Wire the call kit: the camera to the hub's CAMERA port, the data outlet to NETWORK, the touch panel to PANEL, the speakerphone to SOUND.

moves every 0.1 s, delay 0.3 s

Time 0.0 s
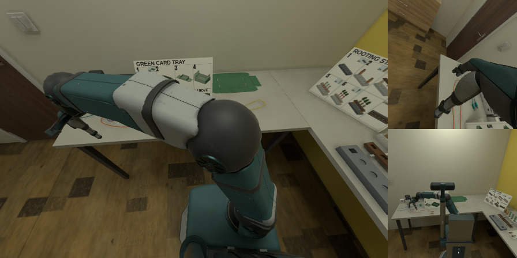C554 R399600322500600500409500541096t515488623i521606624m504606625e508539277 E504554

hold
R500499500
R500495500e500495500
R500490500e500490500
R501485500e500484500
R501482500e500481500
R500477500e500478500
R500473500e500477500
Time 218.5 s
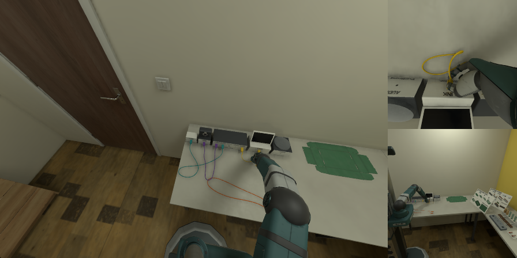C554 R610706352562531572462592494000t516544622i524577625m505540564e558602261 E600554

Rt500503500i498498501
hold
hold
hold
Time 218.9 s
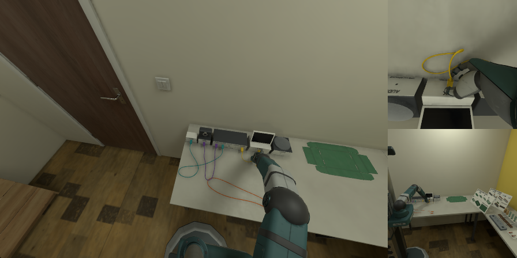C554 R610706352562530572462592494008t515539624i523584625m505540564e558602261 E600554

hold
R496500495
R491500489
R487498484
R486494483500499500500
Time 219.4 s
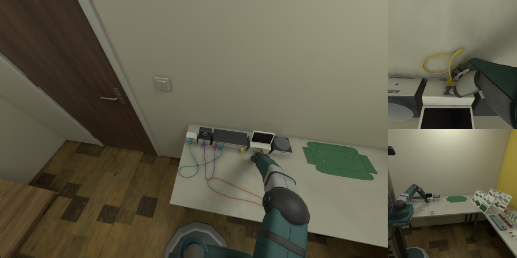C554 R610706352562530572462592494006t515540624i521582626m505540564e557602261 E600554

R489480484
R493467486
R496462490
R498469493
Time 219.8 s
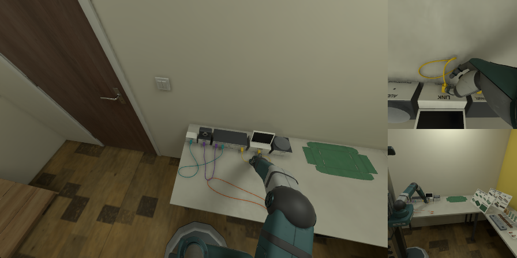C554 R605705346561530573462592494006t515540624i521582626m505540564e556596260 E600554

R500482497
R501493499
hold
hold
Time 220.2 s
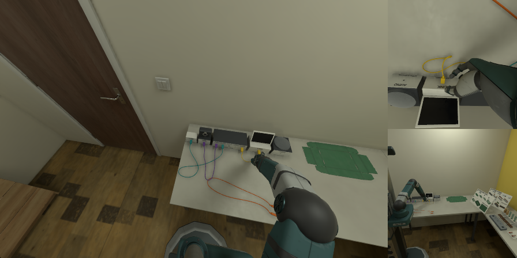C554 R603691342561530573462592494006t515540624i521582626m505540564e554582256 E600554

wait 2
Rt500498500i500501500
Rt499488503i498507501m501501502
Rt499470503i496516500m501501505
Rt500457499i495519498m501502507
Rt501461496i496516497
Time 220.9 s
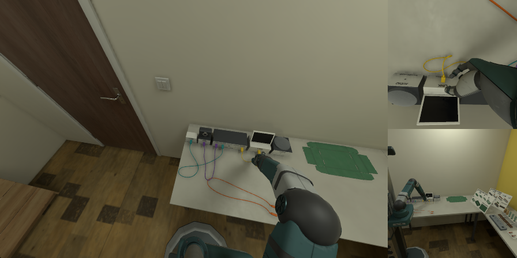C554 R603691342561530573462592493011t515536625i521584626m505540564e554581256 E600554

Rm500502505
Rm500502504
hold
hold
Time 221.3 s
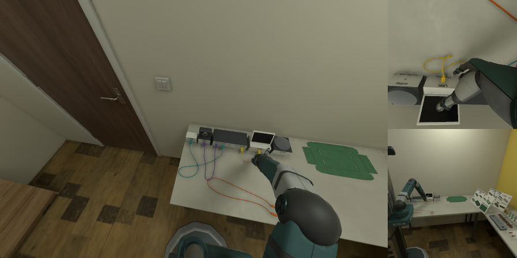C554 R603691342561530573462592493064t515494625i516605624m506542571e554581256 E600554

R500501494502505503500t500514501i500488502
R501503486504511506500t500511501
R502505477507518510500t500512500i500487500
R503506472509523513500t500509495i499489492
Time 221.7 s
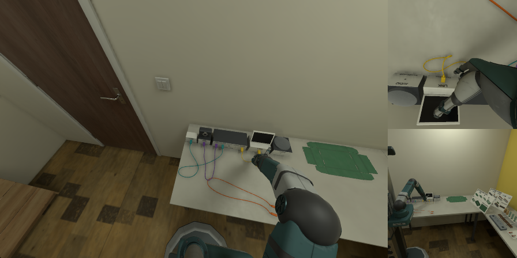C554 R603691342562530573462592494071t515489623i516605624m506544574e554581256 E600554

R503508469510526515500t500511488i500488487
R504508468510526515500t500512484i500489484
R504507468510526515500t500509487i501490490
R504507468511526515500t501512493i501490495
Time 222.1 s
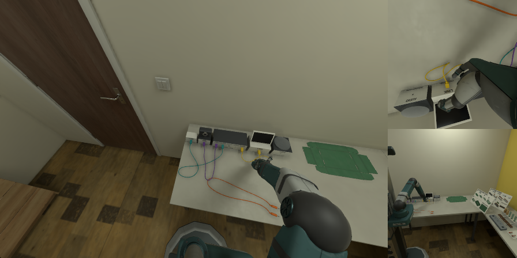C554 R604693332574534558449585515043t516506622i515585621m506544574e555578254 E600554

R505508468511526515500t501510497i501491499
R506508468511526515500t501505499
R505508467511526515500i500496500
R504508467511526515500i500498500
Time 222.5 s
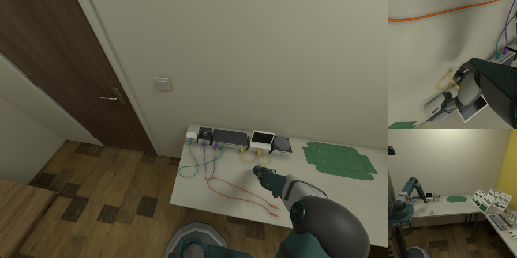C554 R606697318583545534444568547022t516520607i517572608m506544574e557575251 E600554

R503508468512526515500t500501500
R504507468512526514500t500504500
R505507468512526514500t500501499i500498499
R505507468513526514500t500505498i501494497m500500497
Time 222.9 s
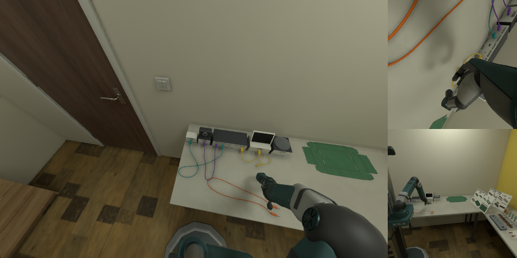C554 R608700304580559512455547576017t517523607i517567608m506544574e560573248 E600554

R505507469513526514500t500501499i500498499m500500499
R505507470513526513500t501504499i501497499m500500498
R506507469513526513500t500500501i499503501m500500502
R505507469513525512500t500499501
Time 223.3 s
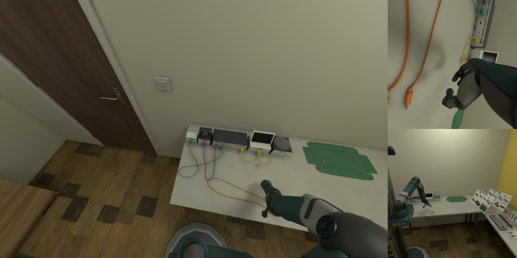C554 R609704291568573496480524595011t517527605i518563606m506544573e565573244 E600554

R504506475511520510500i499503501
R503504483508514507500
R502502491504507504500
R501500496501503501500
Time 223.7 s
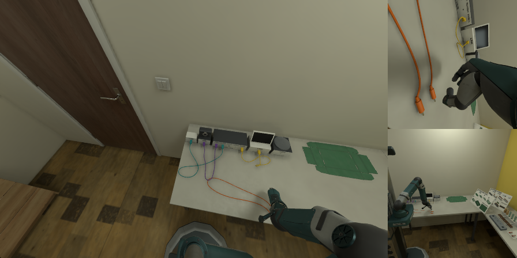C554 R611707278551586490512505599012t517528606i517566607m506544574e570573241 E600554

hold
hold
hold
hold
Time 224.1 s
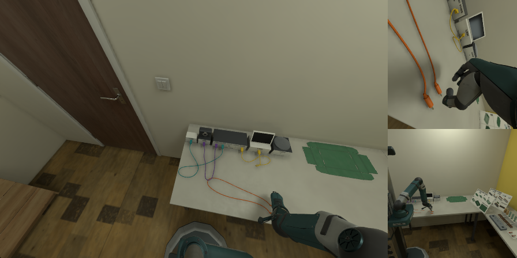C554 R611708275545589490522500598013t517527606i517566608m506544574e572573239 E600554

R504504491500502500500
R509507481500504500500
R511511472500506500500
R512512469500507499500
R512513471500507499500
R511513477500505500500
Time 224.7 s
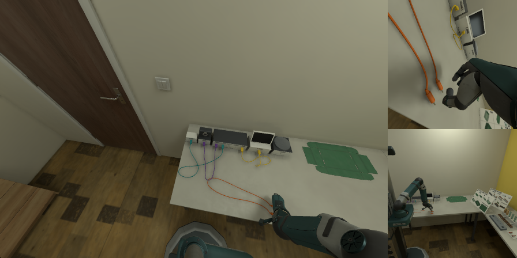C554 R613709272545588488524501597013t517527606i517566608m506544574e574574238 E600554

R507514486500503500500
R503514494
R499511499
R496507501500499500500
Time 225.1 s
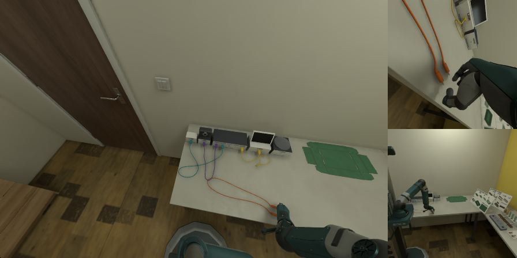C554 R617715261544588484533500595013t517527606i517566608m506544574e580579234 E600554

R493503504500498500500
R489501507500497500500
R488500509500496500500
R487500509500496500500
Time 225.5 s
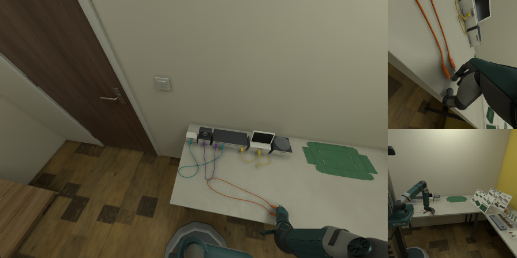C554 R617719259544588484533500594013t517527606i517566608m506544574e582583235 E600554

R488499507500497500500
R489499506500498500500
R493499504500498500500
hold
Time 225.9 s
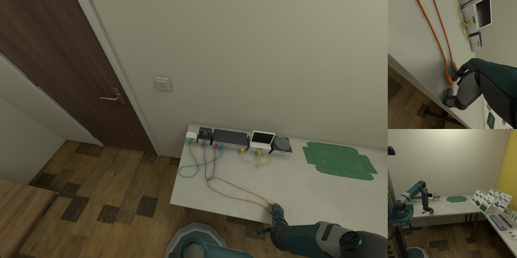C554 R613719263545588486529500596013t517527606i517566608m506544574e580583238 E600554

hold
hold
hold
hold
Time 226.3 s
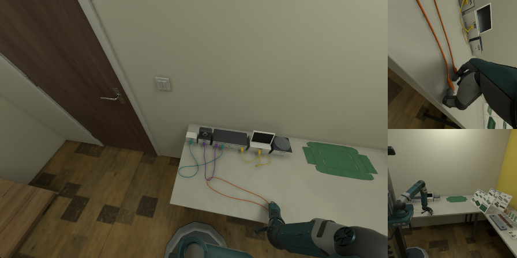C554 R610719264546588487526501597013t517527606i517566608m506544574e578583239 E600554

R500502499
R500504499
R500505499
R499505499
